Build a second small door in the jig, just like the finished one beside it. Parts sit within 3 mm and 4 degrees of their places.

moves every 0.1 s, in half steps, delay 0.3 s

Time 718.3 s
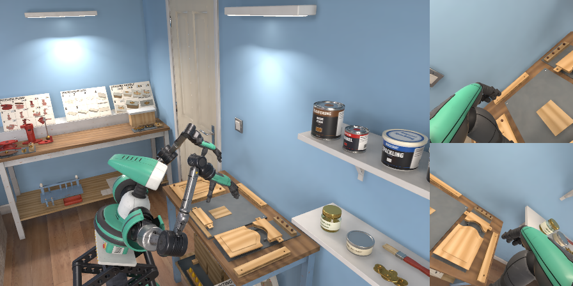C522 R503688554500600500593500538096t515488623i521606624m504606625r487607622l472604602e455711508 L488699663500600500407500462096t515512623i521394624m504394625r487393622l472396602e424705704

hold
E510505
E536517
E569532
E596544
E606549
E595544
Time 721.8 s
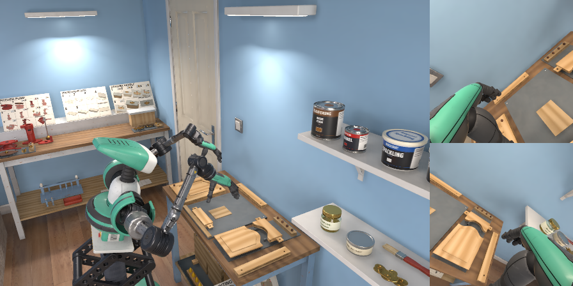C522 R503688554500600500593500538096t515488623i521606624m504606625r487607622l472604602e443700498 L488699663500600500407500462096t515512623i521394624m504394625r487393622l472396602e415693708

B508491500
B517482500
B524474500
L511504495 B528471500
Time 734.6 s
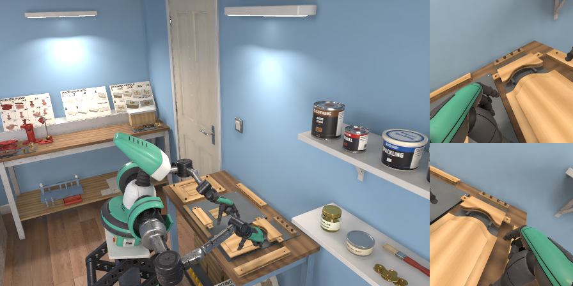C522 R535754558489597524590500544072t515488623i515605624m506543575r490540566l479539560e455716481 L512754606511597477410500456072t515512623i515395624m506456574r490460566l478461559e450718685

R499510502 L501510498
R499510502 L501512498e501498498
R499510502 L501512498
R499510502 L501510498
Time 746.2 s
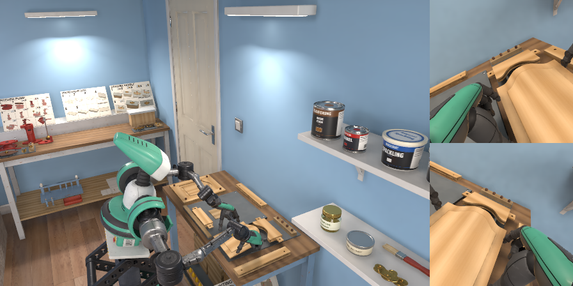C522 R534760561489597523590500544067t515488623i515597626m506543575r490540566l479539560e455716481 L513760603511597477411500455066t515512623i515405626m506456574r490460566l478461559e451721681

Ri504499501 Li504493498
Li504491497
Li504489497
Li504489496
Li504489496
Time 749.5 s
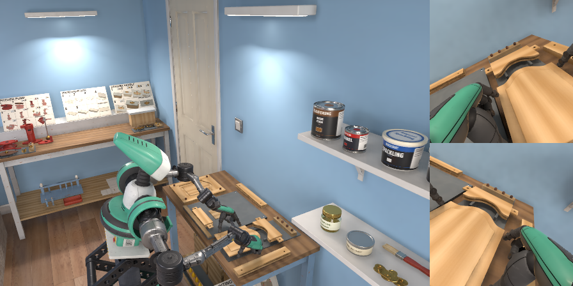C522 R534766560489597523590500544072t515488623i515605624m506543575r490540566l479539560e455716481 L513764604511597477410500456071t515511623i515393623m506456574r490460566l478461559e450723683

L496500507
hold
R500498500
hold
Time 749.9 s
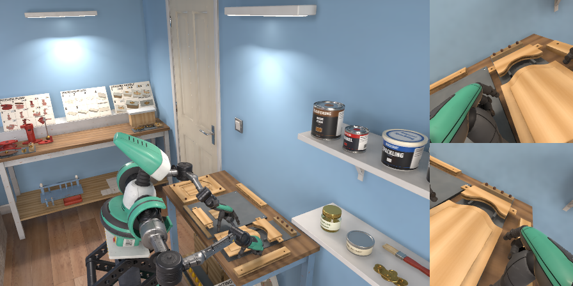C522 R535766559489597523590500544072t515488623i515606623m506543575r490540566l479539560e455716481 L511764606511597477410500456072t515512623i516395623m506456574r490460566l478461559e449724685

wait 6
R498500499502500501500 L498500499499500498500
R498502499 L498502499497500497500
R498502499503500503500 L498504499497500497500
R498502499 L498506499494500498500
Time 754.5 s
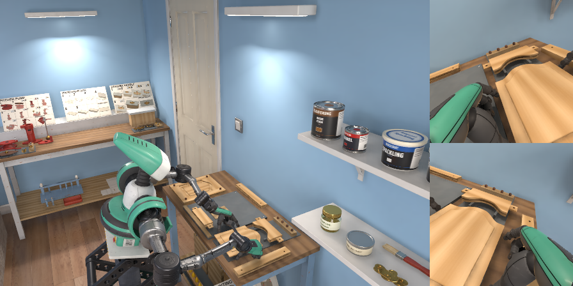C522 R533768559483593534590500543072t515488623i515606623m506543575r490540566l479539560e453717480 L511769604516593466410500457067t516507623i516395623m506456574r490460566l478461559e446729688

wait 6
R497498503 L501498498
R496498507 L504498495
R493500509 L505498491
R493500509 L505496491
R495500509 L505496491
R495498509 L503496490t501500500
Ri501499501 Lt503500500
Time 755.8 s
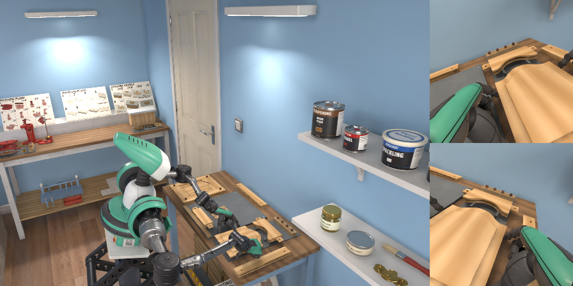C522 R532768560483593534590500543072t515488623i515606623m506543575r490540566l479539560e453717480 L512769603516593466410500457067t516507623i515395623m506456574r490460566l478461559e447729687

Rt504500501 L499498496
Ri503499501 Lt505500500
R496500505t506500501i504499501 L502498494t506500500i503500500
Rt506501501 Li503501501
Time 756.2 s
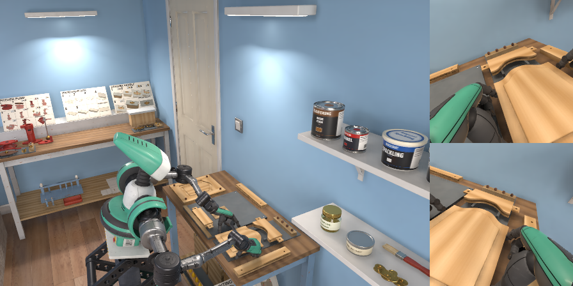C522 R532768561484593534590500543072t512488623i513606623m506543575r490540566l479539560e453716480 L512768602516593467410500457067t512507623i513394623m506456574r490460566l478461559e448729686

Rt507501501 Lt507500501i504502501
Ri505498501 Li504504502
Rt508501501 Lt508500501i504505502
Lt508500500i504506502
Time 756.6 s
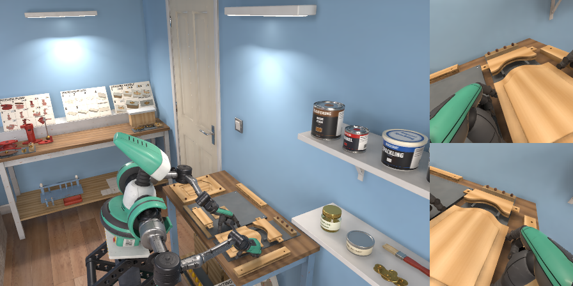C522 R532768561484593534590500543072t512488623i513606623m506543575r490540566l479539560e453716480 L512768602516593467410500457067t513507623i513395623m506456574r490460566l478461559e448729686

Rt508501501i505499501 Lt509499500i505507502
Rt508501501 Lt509499500i505507502
Rt509501501 Li504507503
Ri504498501 Li504507503
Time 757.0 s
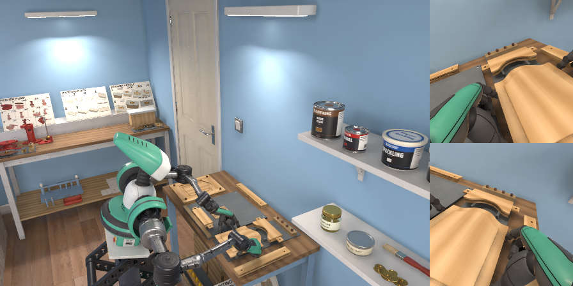C522 R532769561484593534590500543072t513487623i514605623m506543575r490540566l479539560e453716480 L512768602516593467410500457067t514509623i514397624m506456574r490460566l478461559e448729686

Rt509501501i504497501 L498498493i504508502
Rt509502501
R496498507t509502501i504497501
Rt509503501i504496501 L500498492t506499500
Rt509503501i504495502
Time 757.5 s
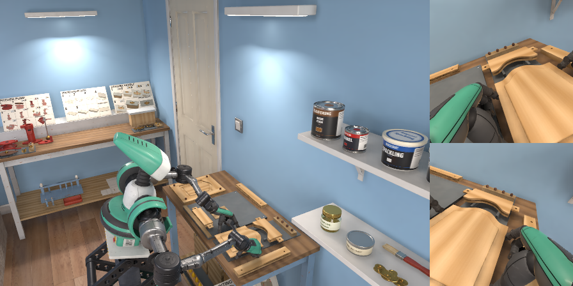C522 R532769560484593534590500543072t514487623i515605624m506543575r490540566l479539560e453716480 L512768602516593467410501457065t515509623i515401626m506456574r490460566l478461559e447729686

Rt509503501i504495502 Lt505499500
Ri504494502
Rt509504501i503493502
R496498505i503492502 L500496494t504499500
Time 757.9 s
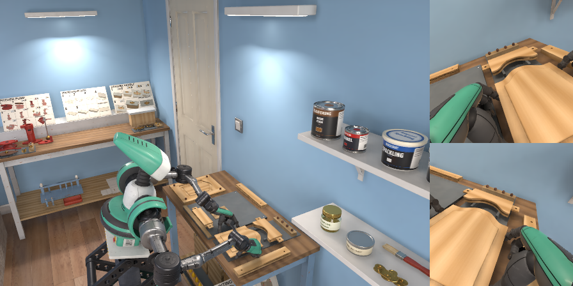C522 R532769560484593534590500543072t515486622i516603624m506543575r490540566l479539560e453716480 L512768602516593467410500457064t516509623i516403626m506456574r490460566l478461559e447729686

R496494505t509505502 L500494494
R496490505t509505502i503493502 L498490493i503504501
R496486505t507504502i503494502 L498486493i503504501
R496484505t505505502 L500484494
R496484505t504505501i502495501 L499484496
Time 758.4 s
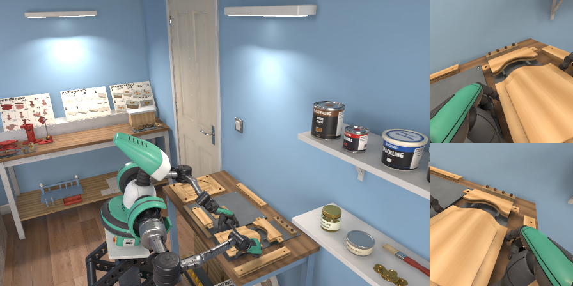C522 R532768560484593534590500543069t518487623i516598625m506543575r490540566l479539560e453716480 L512768603516593467410500457063t515508623i516404626m506456574r490460566l478461559e447729686

R496486505t503504501 L497484495
R496486505i502497500 L499482496
R497484503i502499500 L500482494i502503501
R497484503 L500484494
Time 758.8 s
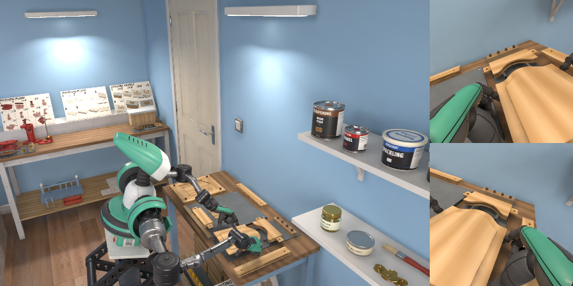C522 R532765560484593534590500543065t519489623i516595626m506543575r490540566l479539560e452716480 L512765603516593467410500457062t515508623i516406626m506456574r490460566l478461559e447728687

R496486505t501500500i502499501 L499486496i502502501
R496486505 L499486496i502501500
R496488505t500499500 L499488496i502500500
R497492503 L499492496i501499500
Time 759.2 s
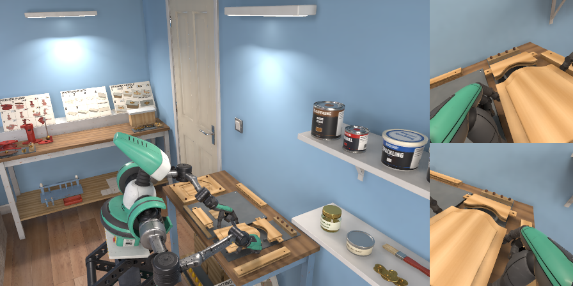C522 R532763560484593534590500543063t518490624i516594626m506543575r490540566l479539560e452716480 L512762603516593467410500457062t516508623i516406627m506456574r490460566l478461559e448727686

Rt500499499i502500500 L499494496
Rt500499499 L499496496i501499500
Rt500498499i502501500
Ri501501500 Li501499500
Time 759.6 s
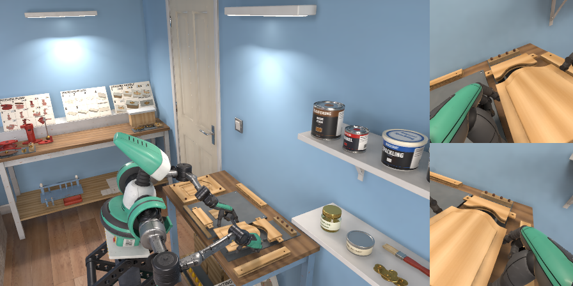C522 R533761560484593534590500543065t517489624i516595627m506543575r490540566l479539560e452716480 L512760603516593467410500457062t516508623i516406627m506456574r490460566l478461559e448726686

Li501498500
Rt500499500
Rt501500500i502500500 Li501498499
Rt500501500 Li501498499
Ri502501500 Li501497499
Rt501501500
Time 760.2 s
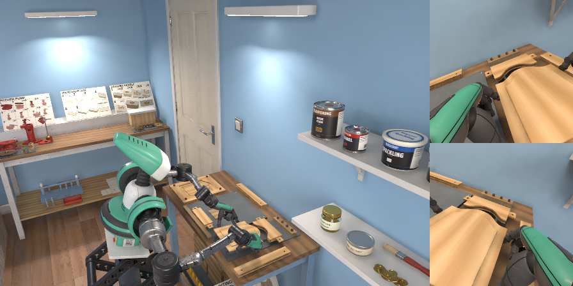C522 R532761560484593534590500543067t516488623i515597626m506543575r490540566l479539560e452716480 L512760602516593467410500457062t517508623i516404626m506456574r490460566l478461559e448726686

Rt501501500i502500500
Rt501502500
Li501499500
Ri502499501
Ri502498501 Li501500500
Rt502500500
hold
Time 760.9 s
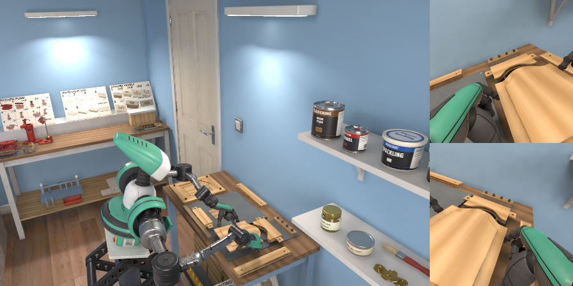C522 R532761560484593534590500543064t515492623i515599625m506543575r490540566l479539560e452716480 L512760602516593467410500457063t517507623i516403626m506456574r490460566l478461559e448726686

Li501500500
hold
Li501500500
Ri503499500 Li501501501
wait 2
Li501500500
Ri502498501
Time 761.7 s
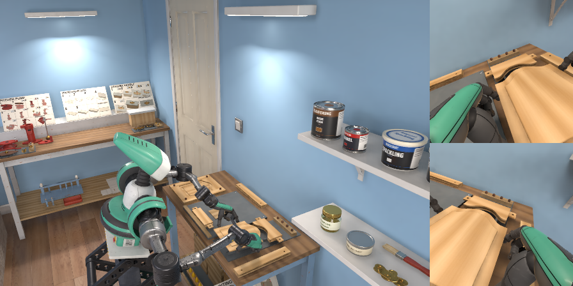C522 R532761560484593534590500543064t515491623i515598626m506543575r490540566l479539560e452716480 L512760602516593467410500457062t517507623i515404626m506456574r490460566l478461559e448726686

Ri502497501 Li501498499
hold
Ri502497501
hold
Ri501497501 Li501499500
hold
Li502500501
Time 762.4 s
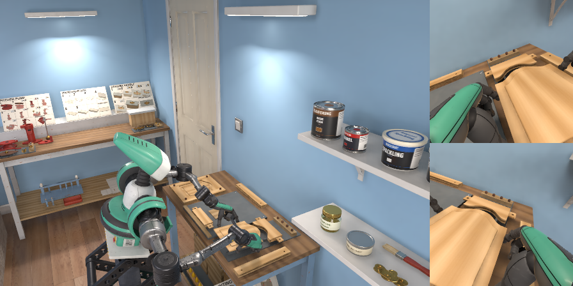C522 R533761560484593534590500543064t516491623i516597626m506543575r490540566l479539560e452716480 L512760602516593467410500457062t517507623i515404626m506456574r490460566l478461559e448726686

hold
Li502500500
hold
Rt502500500i502499500 Li501498499
hold
Rt502500500 Li501498500
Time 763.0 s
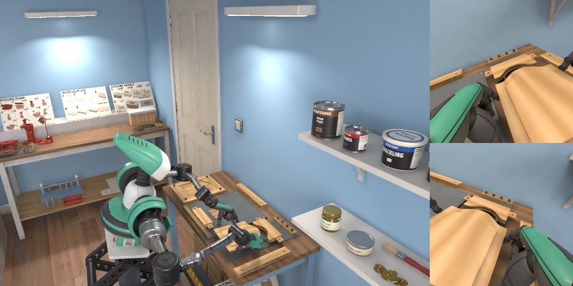C522 R532761560484593534590500543063t516491623i515596626m506543575r490540566l479539560e452716480 L512760602516593467410500457062t517508623i516404626m506456574r490460566l478461559e448726686

Rt502500500 Li501500500
Li501500500
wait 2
Ri502498501 Li501500501
Li501501501
Li501500500
hold
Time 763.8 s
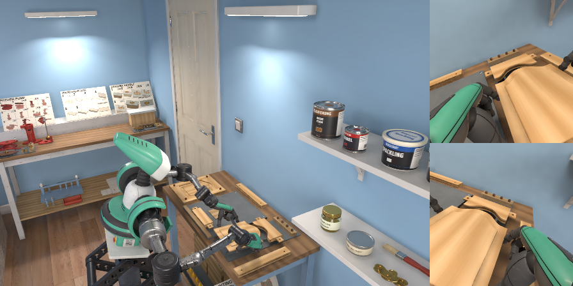C522 R532761560484593534590500543063t516491623i515596626m506543575r490540566l479539560e452716480 L512760602516593467410500457062t517507623i516404626m506456574r490460566l478461559e448726686

Rt502500500 Li501498499
R496498507 L499498498
R495498509i502499500 L498498501
R495498511 L496498505i502500501
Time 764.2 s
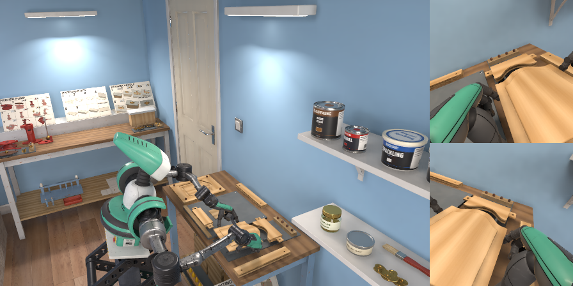C522 R532761560484593534590500543063t516491623i515596626m506543575r490540566l479539560e452716480 L512760602516593467410500457062t517508623i515404626m506456574r490460566l478461559e448726686

R494496515i503500500 L496498507
R491496518 L497498510i502500500
R490498520500498500500 L494498513
R492498523i502499501 L494498515500500500500i502499500
